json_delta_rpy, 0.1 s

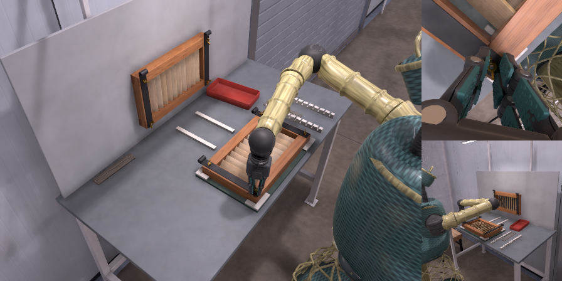R 430 205 74, -1 0 -100, -83 -56 0, 16. Base. Camera -107 896 1127, 55 -48 -69, -66 -75 0

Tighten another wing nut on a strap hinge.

{"arm": {"rotation": {"roll": 0.0, "pitch": 0.0, "yaw": -8.4}, "grip": 0.08}}
